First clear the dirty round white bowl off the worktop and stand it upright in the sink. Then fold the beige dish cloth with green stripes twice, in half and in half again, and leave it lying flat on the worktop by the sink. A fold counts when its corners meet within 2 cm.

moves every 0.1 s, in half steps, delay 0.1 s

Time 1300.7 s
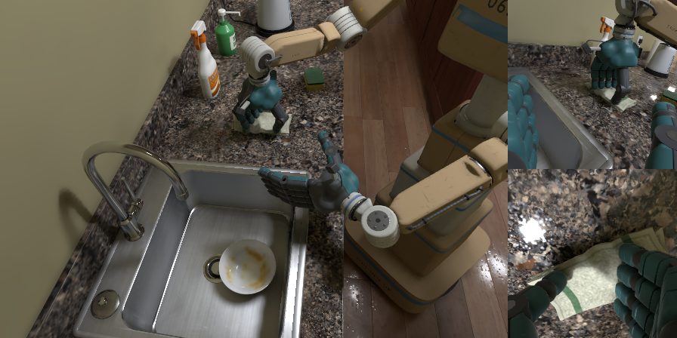C551 R492687456502599513419494558069t500450680i543545683m514545683r486545683l457545683e560633494 L515666391443511581578477558156t500597680i543407683m514407683r486407683l457407683e623621364

R504500504500502500500i500509499m500502500r500502500l500502500
R504500504
Rt500497500i500504500
Rt500502500i500499500m500498500r500498500l500498500
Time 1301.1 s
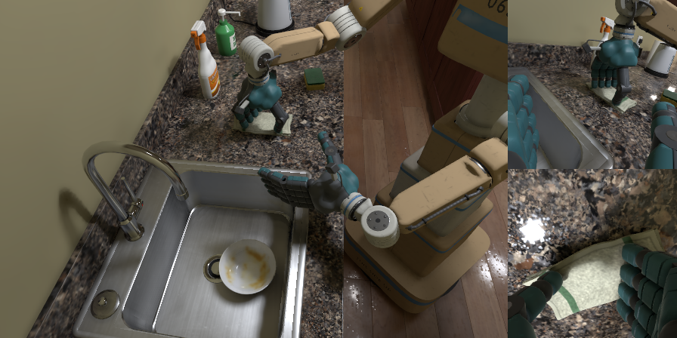C551 R492687456502599512419495559078t500445680i543549683m514549683r486549683l457549683e559632494 L515666391443511581578477558156t500597680i543407683m514407683r486407683l457407683e623621364

Rt500503500
Rt500504500i500498500
R503496500t500507500i500497500m500497500r500497500l500497500
R503492500t500509500i500497500m500497500r500497500l500497500
R503486500i500497500m500497500r500497500l500497500
R506480500501498501500m500497500r500497500l500497500
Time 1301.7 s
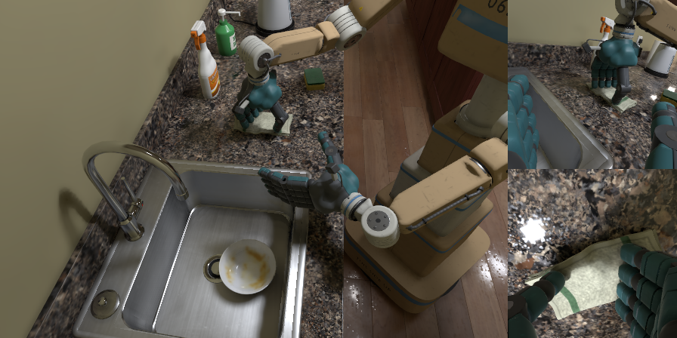C551 R492687456503599513419495559071t500450680i543546683m514546683r486546683l457546683e559632494 L515666391443511581578477558156t500597680i543407683m514407683r486407683l457407683e623621364

R503476500499492501500t500502500i500499500m500499500r500499500l500499500
R501476501494484500500t500499500i500501500m500501500r500501500l500501500
R501476501492480500500t500497500i500502500m500502500r500502500l500502500
R501476501492478500500
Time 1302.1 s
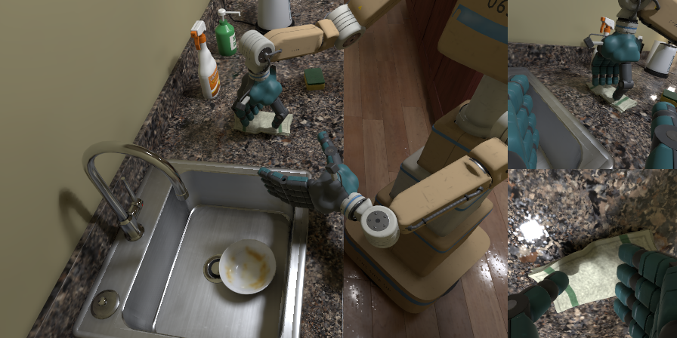C551 R492683456501599511416495554065t500454680i543544683m514544683r486544683l457544683e559632496 L515666391443511581578477558156t500597680i543407683m514407683r486407683l457407683e623621364

R501478499493478502500t500498500i500501500
R501478499493478502500m500499500r500499500l500499500
R501480499492478500500m500499500r500499500l500499500
R500480500492478500500t500501500m500499500r500499500l500499500
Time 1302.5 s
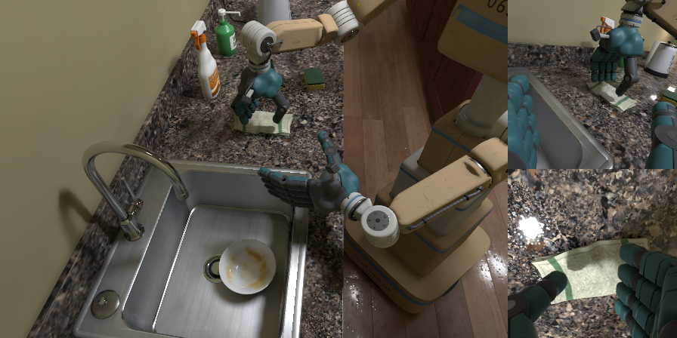C551 R492679456499600505408497539068t500452680i543545683m514545683r486545683l457545683e559631501 L515666391443511581578477558156t500597680i543407683m514407683r486407683l457407683e623621364

R500482500493480502500i500499500
R500484500493484502500
R500488500494488500500
R500492500497492500500
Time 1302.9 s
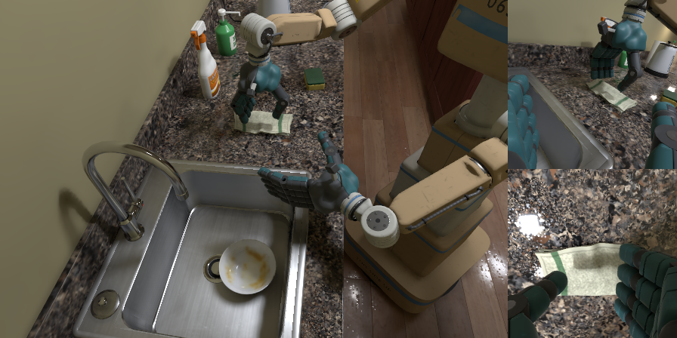C551 R491675456498600499403498523067t500452680i543545683m514545683r486545683l457545683e558629505 L515666391443511581578477558156t500597680i543407683m514407683r486407683l457407683e623621364

R501494499
R503494500500498500500
hold
hold
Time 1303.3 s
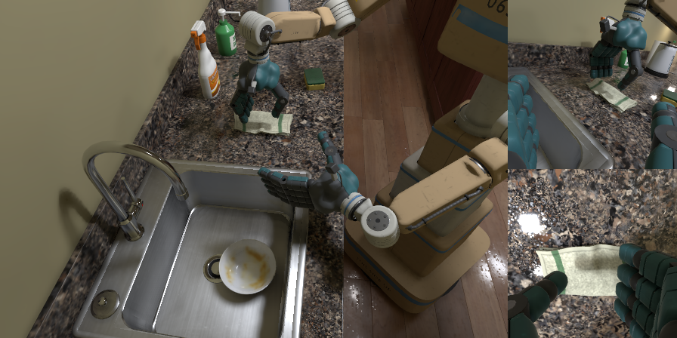C551 R491675456498600498402498520067t500452680i543545683m514545683r486545683l457545683e557628505 L515666391443511581578477558156t500597680i543407683m514407683r486407683l457407683e623621364

hold
hold
R503500500
R501504501
R501506501t500503500i500499500m500499500r500499500l500499500
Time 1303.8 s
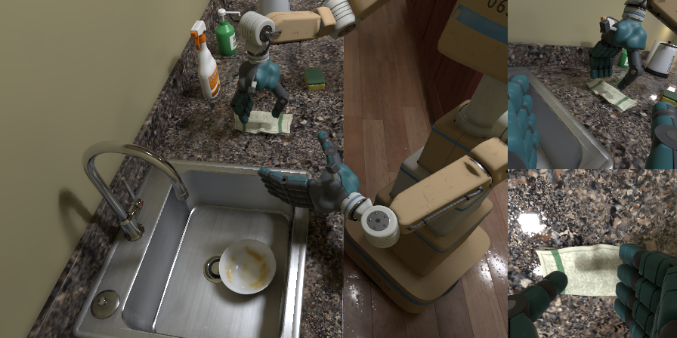C551 R491676456498600498402498520067t500452680i543545683m514545683r486545683l457545683e558629505 L515666391443511581578477558156t500597680i543407683m514407683r486407683l457407683e623621364

R503508500t500502500i500498500m500498500r500498500l500498500
R503512500503500500500t500502500i500499500m500499500r500499500l500499500
R503514500i500498500m500498500r500498500l500498500
R503512500503500500500t500503500i500499500m500499500r500499500l500499500
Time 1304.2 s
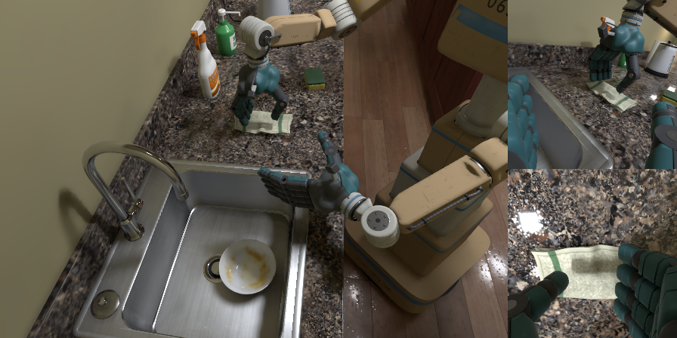C551 R490679456498600499402499520064t500454680i543544684m514544684r486544684l457544684e558630504 L515666391443511581578477558156t500597680i543407683m514407683r486407683l457407683e623621364

R504512501t500501500
R504508501
R503506500
hold
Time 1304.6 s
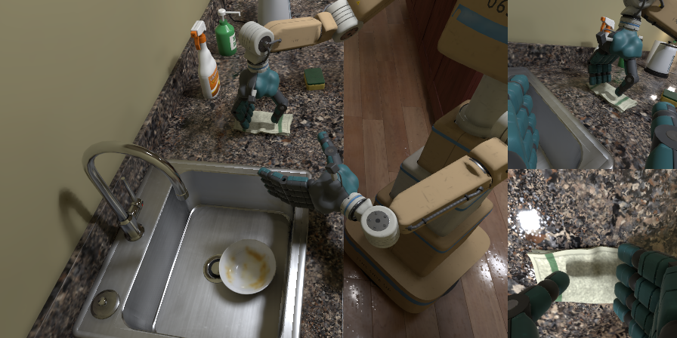C551 R490682456499600500402499520063t500455680i543543684m514543684r486543684l457543684e559630503 L515666391443511581578477558156t500597680i543407683m514407683r486407683l457407683e623621364

hold
R503498500
R504502501
R504506501
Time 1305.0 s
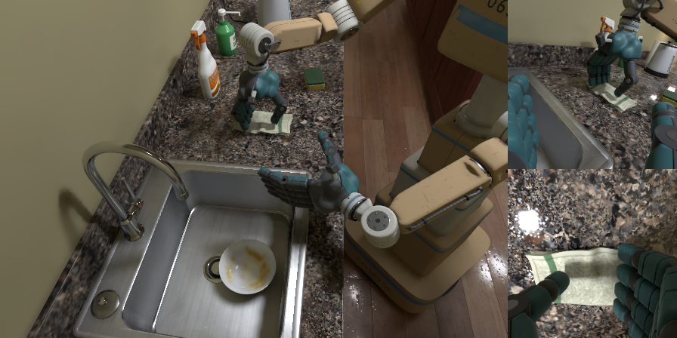C551 R490683456498600500402498520063t500455680i543543684m514543684r486543684l457543684e559631503 L515666391443511581578477558156t500597680i543407683m514407683r486407683l457407683e623621364

R503506500
R504510498
R504512498
R503512500
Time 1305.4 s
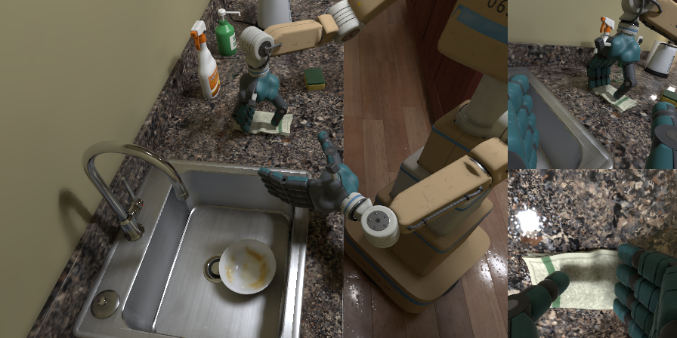C551 R490686456499600500402499520063t500455680i543543684m514543684r486543684l457543684e560631502 L515666391443511581578477558156t500597680i543407683m514407683r486407683l457407683e623621364

R503510500
R504506501
R504502501
Rm500499500r500499500l500499500
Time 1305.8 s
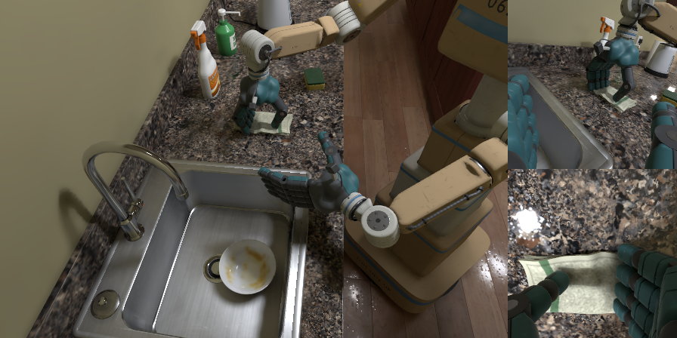C551 R490688456498600500402498520063t500455680i543543684m514543684r486543684l457543684e561632502 L515666391443511581578477558156t500597680i543407683m514407683r486407683l457407683e623621364

R503502500
Rt500499500
R504502501
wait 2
Rm500499500r500499500l500499500
R504502501501502499500t500502500i500498500m500497500r500497500l500497500
Rt500504500m500498500r500498500l500498500
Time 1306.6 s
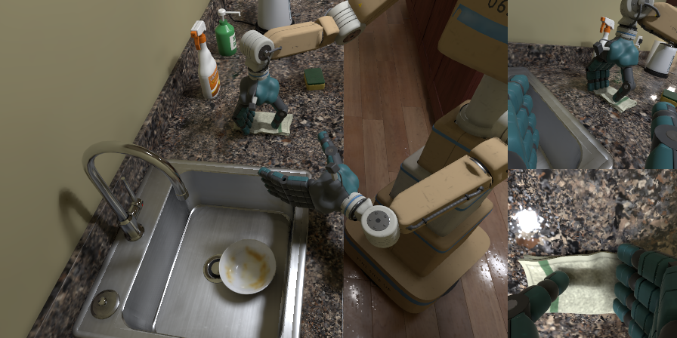C551 R490688456499600500402499520063t500454680i543543684m514543684r486543684l457543684e560632502 L515666391443511581578477558156t500597680i543407683m514407683r486407683l457407683e623621364

R503504500500500500500t500508499i500497500m500497500r500497500l500497500
R501504501t500514498i500495499m500495499r500495499l500495499
R499502501t500518497i500492499m500492499r500492499l500492499
R500502503i500492499m500492499r500492499l500492499
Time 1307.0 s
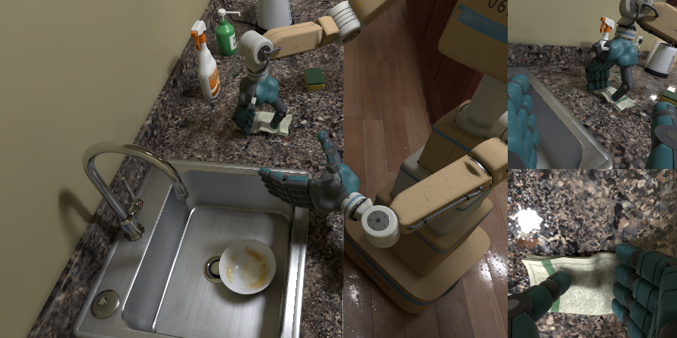C551 R490688456499600500402499521055t500459680i543540683m514540683r486540683l457540683e560632501 L515666391443511581578477558156t500597680i543407683m514407683r486407683l457407683e623621364

R500502503t500511497i500493499m500493499r500493499l500493499
R500502503t500505500i500495500m500495500r500495500l500495500
Ri500496500m500496500r500496500l500496500
R503500503t500498502i500498501m500498501r500498501l500498501
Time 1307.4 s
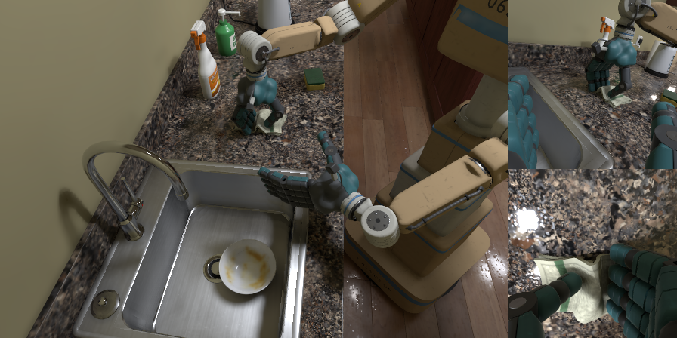C551 R489688456499600500402499520034t500472677i543532682m514532682r486532682l457532682e559631501 L515666391443511581578477558156t500597680i543407683m514407683r486407683l457407683e623621364

R501498501t500495502i500500501m500500501r500500501l500500501
R500500503t500493502i500501501m500501501r500501501l500501501
R500500503t500493502
R501500501t500493502m500502501r500502501l500502501
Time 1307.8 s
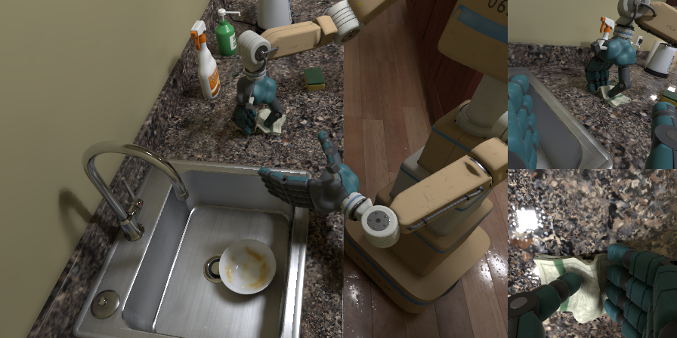C551 R488688457499600500402499521034t500470679i543530683m514530683r486530683l457530683e559631501 L515666391443511581578477558156t500597680i543407683m514407683r486407683l457407683e623621364

Rt500494502
Rt500494501i500501500
Rt500495501m500502500r500502500l500502500
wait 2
R501502501t500501500i500499500m500499500r500499500l500499500
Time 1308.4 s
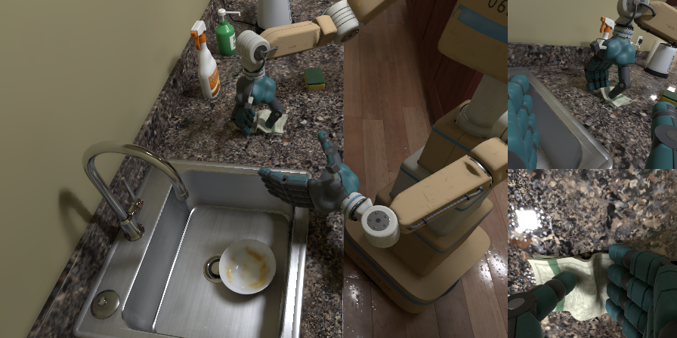C551 R488688457499600500402499521042t500464680i543532683m514532683r486532683l457532683e559631501 L515666391443511581578477558156t500597680i543407683m514407683r486407683l457407683e623621364

R500504503t500506499i500497500m500497500r500497500l500497500
R500504503t500512497i500495499m500495499r500495499l500495499
R500502503t500518494i500493498m500493498r500493498l500493498
R500502503t500519494i500492498m500492498r500492498l500492498
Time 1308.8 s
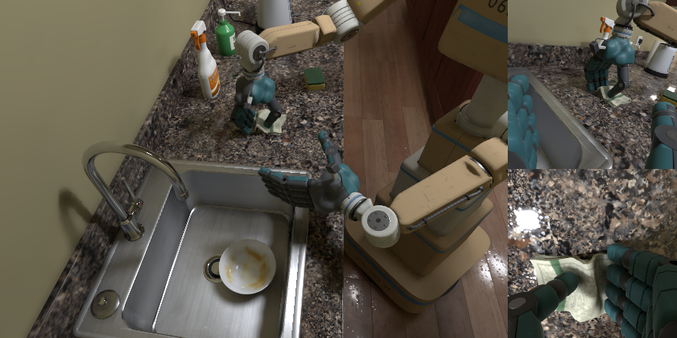C551 R487688457499600500402499521034t500469679i543529683m514529683r486529683l457529683e558630501 L515666391443511581578477558156t500597680i543407683m514407683r486407683l457407683e623621364

R500502503t500516495i500492498m500492498r500492498l500492498
R501500501i500494499m500494499r500494499l500494499
R501498501t500506499i500495500m500495500r500495500l500495500
R501498501t500503500
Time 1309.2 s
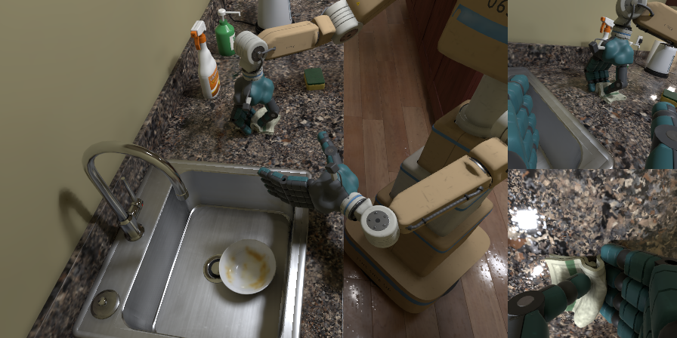C551 R486688457499600500402499521009t500485674i543520681m514520681r486520681l457520681e558630500 L515666391443511581578477558156t500597680i543407683m514407683r486407683l457407683e623621364

R501498501t500502501i500497501m500497501r500497501l500497501
R501498501i500497500m500497500r500497500l500497500
R500498503t500502501
Rt500501501i500498500m500498500r500498500l500498500
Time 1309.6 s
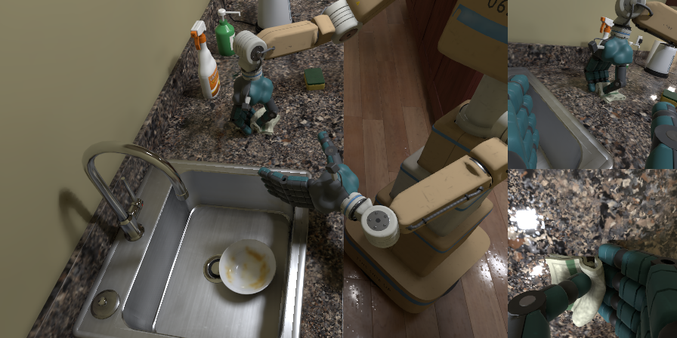C551 R485688457499600500402499521008t500485676i543518682m514518682r486518682l457518682e558630500 L515666391443511581578477558156t500597680i543407683m514407683r486407683l457407683e623621364

Rt500499502i500499501m500499501r500499501l500499501
Rt500497502i500500501m500500501r500500501l500500501
R504500501t500496502
hold
Rt500496502
hold
R501502501t500501500i500499500m500499500r500499500l500499500
R500500503t500505499i500498500m500498500r500498500l500498500
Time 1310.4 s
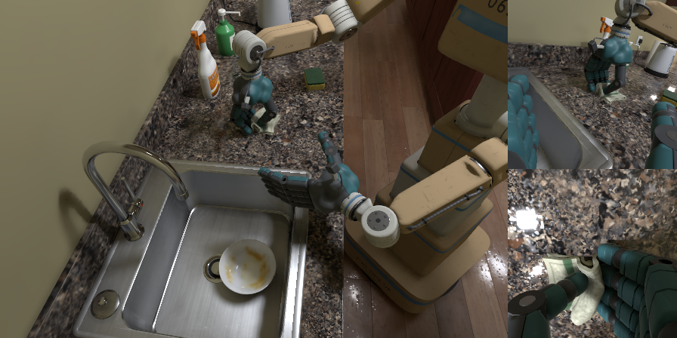C551 R485688457499600500402499521011t500481679i543517683m514517683r486517683l457517683e557629500 L515666391443511581578477558156t500597680i543407683m514407683r486407683l457407683e623621364

R501500501500500503500t500511496i500495499m500495499r500495499l500495499
Rt500516493i500493498m500493498r500493498l500493498
R504500501500500500500t500515493i500493498m500493498r500493498l500493498
R504500501t500514494
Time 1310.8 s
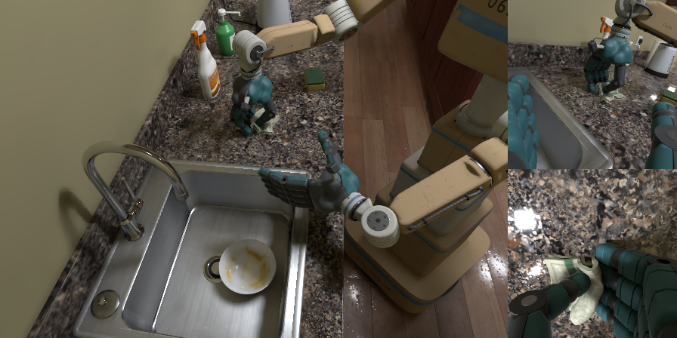C551 R485688457498600501402498520005t500484678i543515682m514515682r486515682l457515682e557630500 L515666391443511581578477558156t500597680i543407683m514407683r486407683l457407683e623621364

hold
Rt500514494
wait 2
R504496501
R504490501501502501500
R504482501500502503500m500494498r500494498
